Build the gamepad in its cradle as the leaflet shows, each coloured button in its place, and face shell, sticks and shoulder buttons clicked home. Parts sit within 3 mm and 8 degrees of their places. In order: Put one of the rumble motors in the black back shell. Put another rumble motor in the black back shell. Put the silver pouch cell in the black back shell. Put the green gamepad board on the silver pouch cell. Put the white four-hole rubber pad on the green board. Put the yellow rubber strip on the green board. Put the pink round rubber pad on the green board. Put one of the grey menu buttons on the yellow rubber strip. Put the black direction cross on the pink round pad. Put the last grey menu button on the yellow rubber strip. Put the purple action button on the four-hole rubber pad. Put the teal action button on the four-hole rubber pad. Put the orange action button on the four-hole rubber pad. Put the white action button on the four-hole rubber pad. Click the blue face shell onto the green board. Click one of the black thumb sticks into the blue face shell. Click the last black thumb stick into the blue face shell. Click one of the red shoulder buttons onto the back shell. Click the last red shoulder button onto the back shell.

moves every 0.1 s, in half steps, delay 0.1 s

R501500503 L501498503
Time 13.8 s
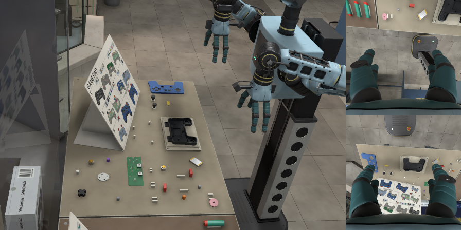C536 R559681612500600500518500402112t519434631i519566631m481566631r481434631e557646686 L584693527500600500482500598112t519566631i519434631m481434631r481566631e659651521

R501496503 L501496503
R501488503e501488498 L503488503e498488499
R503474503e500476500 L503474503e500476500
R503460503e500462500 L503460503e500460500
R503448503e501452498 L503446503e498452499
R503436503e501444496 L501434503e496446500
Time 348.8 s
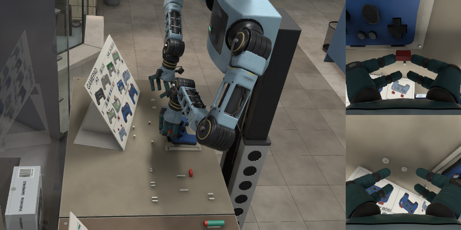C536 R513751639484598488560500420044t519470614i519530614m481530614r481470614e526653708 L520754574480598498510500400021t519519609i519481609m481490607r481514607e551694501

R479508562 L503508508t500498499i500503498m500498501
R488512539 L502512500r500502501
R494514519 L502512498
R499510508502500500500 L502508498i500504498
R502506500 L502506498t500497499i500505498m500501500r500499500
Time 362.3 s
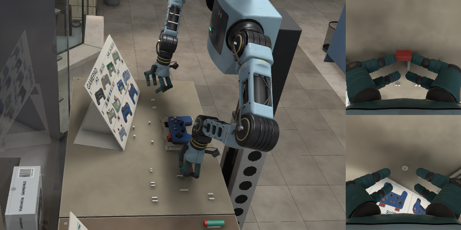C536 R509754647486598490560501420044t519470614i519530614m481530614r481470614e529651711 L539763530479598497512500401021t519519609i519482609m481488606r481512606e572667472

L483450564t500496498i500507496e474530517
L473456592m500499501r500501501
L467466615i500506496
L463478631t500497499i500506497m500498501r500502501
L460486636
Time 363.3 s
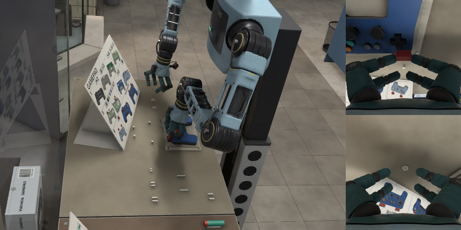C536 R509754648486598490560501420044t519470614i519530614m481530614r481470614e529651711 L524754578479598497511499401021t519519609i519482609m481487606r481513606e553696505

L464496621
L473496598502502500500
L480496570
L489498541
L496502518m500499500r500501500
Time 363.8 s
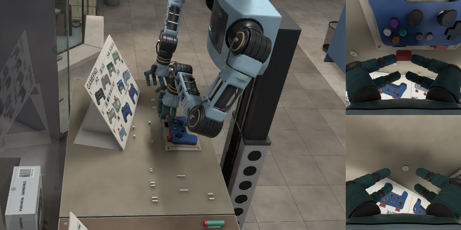C536 R509754648486598490560501420044t519470614i519530614m481530614r481470614e529651711 L518753597479598497510499401021t519519609i519482609m481488606r481512606e546699524

L500508504t500497498i500505497
L502516500
L502518498502500500500
L502516500t500496498i500506497
L502510498t500495497i500507495m500501499r500499499
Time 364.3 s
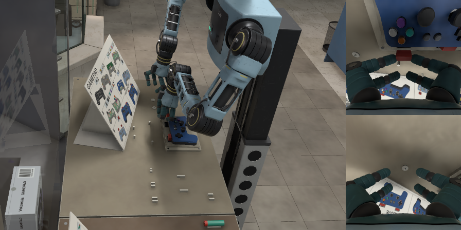C536 R509754648486598490560501420044t519470614i519530614m481530614r481470614e529651711 L517756598479598498510500401021t519519609i519482609m481487606r481513606e546699525

Lm500502499r500498499
hold
Li500508496
L502500498
hold
Lt500496498i500507496m500499500r500501500
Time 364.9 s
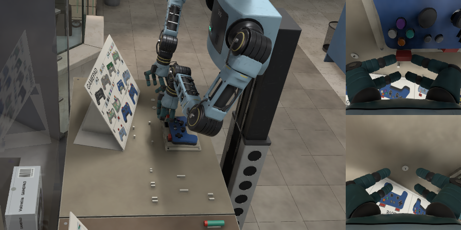C536 R509754648486598490560501420044t519470614i519530614m481530614r481470614e529651711 L517757598479598498510500401021t519519609i519482608m481488605r481511605e547700524

Li500506497m500499501r500501501
hold
hold
L500506496500498500500
L500512496500496500500
L500516496
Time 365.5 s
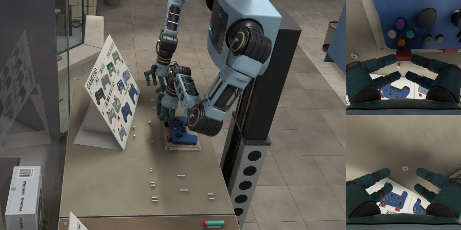C536 R509754648486598490560501420044t519470614i519530614m481530614r481470614e529651711 L517757598479598498510500401021t519519609i519482609m481487606r481512606e547700524

L502516498
L502518498
L502516498r500501500
L502512498
L502510498
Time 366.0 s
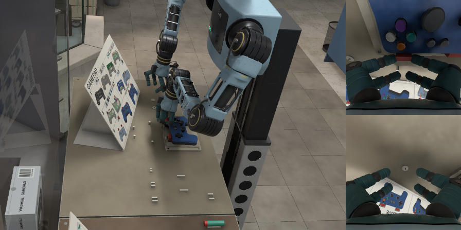C536 R509754648486598490560501420044t519470614i519530614m481530614r481470614e529651711 L517761598479598497512500401021t519519609i519482609m481487606r481512606e547700525

L502508498
L502506498
L502506498i500507496r500499499
L502506498
L502508498
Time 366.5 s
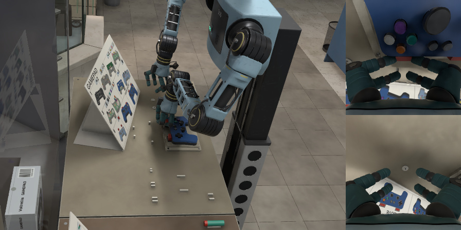C536 R509754648486598490560501420044t519470614i519530614m481530614r481470614e529651711 L517762598479598498512500401021t519519609i519482609m481487606r481513606e548700525

L502508498
L502510498
L502510498
Li500507496m500501499r500499500
Lt500495499i500508496m500502499
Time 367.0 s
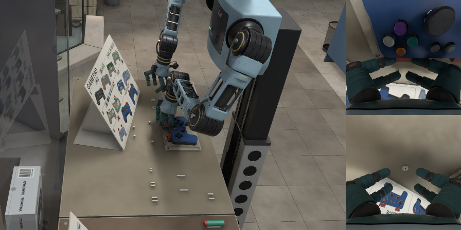C536 R509754648486598490560501420044t519470614i519530614m481530614r481470614e529651711 L517763598480598498512500401020t519519608i519482608m481488606r481512605e548700525

L502504496t500494498m500502498r500498499
L502500496i500509496
L502496496i500508496
L502492498t500495498m500500501
Li500508496m500499501r500501501
L502494498t500496498i500507496
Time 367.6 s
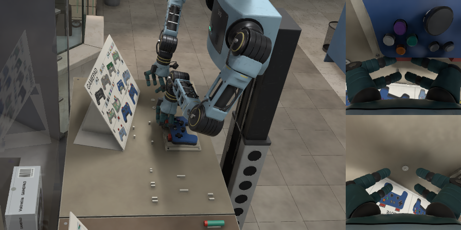C536 R509754648486598490560501420044t519470614i519530614m481530614r481470614e529651711 L517763598480598498512500401021t519519609i519482608m481489605r481510605e548700525

Lm500498501r500502501
Lt500497499i500506497m500498501r500502501
Lm500498501r500502501
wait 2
L502502498t500496498i500507496
L502504498t500497499i500505497m500501500r500499500
Lt500499500i500502499m500501500r500499500
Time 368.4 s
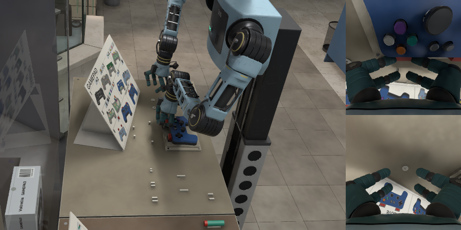C536 R509754648486598490560501420044t519470614i519530614m481530614r481470614e529651711 L517763598479598497512500401021t519519609i519482609m481487606r481513606e548700525

Lt500501500i500499500m500499500r500501500
Lt500503500i500497500m500496500r500504500
Lt500505500i500495500m500494500r500506500
Lt500505500i500494500m500492501r500509501
Lt500504500i500497500m500493502r500508502
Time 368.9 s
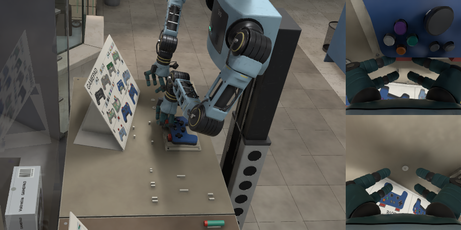C536 R509754648486598490560501420044t519470614i519530614m481530614r481470614e529651711 L517763598479598497512500401031t519524609i519477609m481482606r481518607e548700525

Lt500503500m500494502r500506502
hold
L502494498m500498501r500502501
L502486498
L502474498
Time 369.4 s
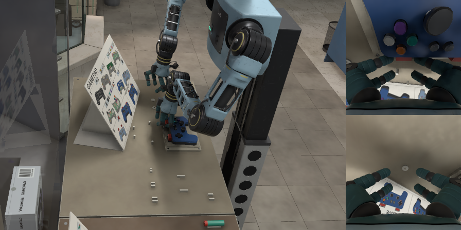C536 R509754648486598490560501420044t519470614i519530614m481530614r481470614e529651711 L517762598479598498512500401033t519525609i519476609m481476609r481524609e548700525

L502464496t500499500
L499462488
L497466472
L494472443
L492476415500498498500t500503503i500497503m500496503r500504503
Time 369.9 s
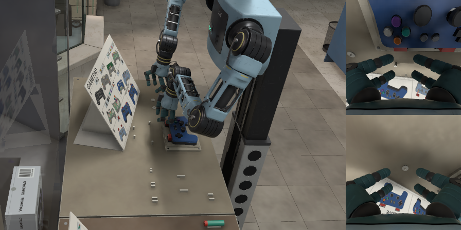C536 R509754648486598490560501420044t519470614i519530614m481530614r481470614e529651711 L517755594479598498512500401032t519524609i519476609m481476609r481524609e547699520

L489476388t500511509i500486511m500486511r500514511
L484474371t500511509m500486511
L484474361498500498500t500510507
L482474359498500496500
L485476369e520436394
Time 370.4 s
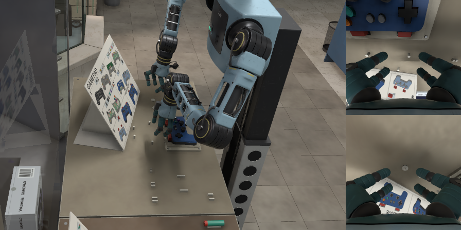C536 R509754648486598490560501420044t519470614i519530614m481530614r481470614e529651711 L513750569481598498512501401059t519537620i519462620m481462620r481537619e551692498

L487478384
L490484412
L493490441
hold
L500502486
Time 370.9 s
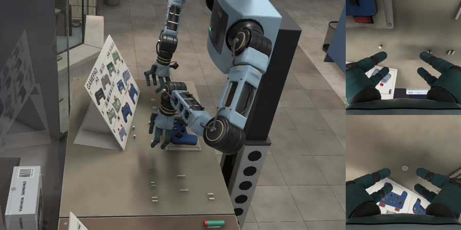C536 R509754647486598490560501420044t519470614i519530614m481530614r481470614e530651711 L511747551482598498512500401060t519538620i519462620m481462620r481538620e555682485

L500504496
L500506498
hold
hold
hold
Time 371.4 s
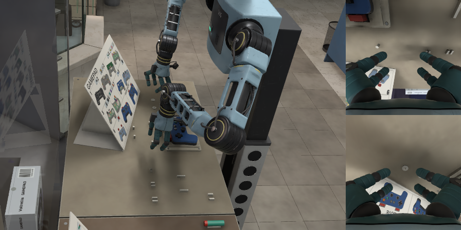C536 R509754648486598490560501420044t519470614i519530614m481530614r481470614e529651711 L511748551482598498512500401060t519538620i519462620m481462620r481538620e555682485

hold
hold
hold
hold
hold
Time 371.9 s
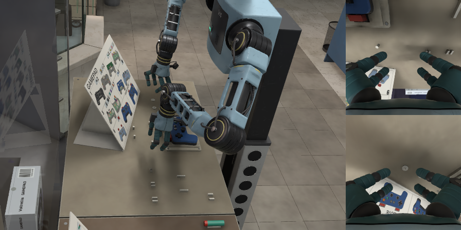C536 R509754648486598490560501420044t519470614i519530614m481530614r481470614e529651711 L511748551482598498512500401060t519538620i519462620m481462620r481538620e555682485

hold
hold
hold
hold
hold
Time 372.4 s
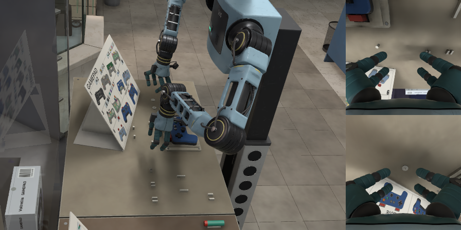C536 R509754648486598490560501420044t519470614i519530614m481530614r481470614e529651711 L511748551482598498512500401060t519538620i519462620m481462620r481538620e555682485

done
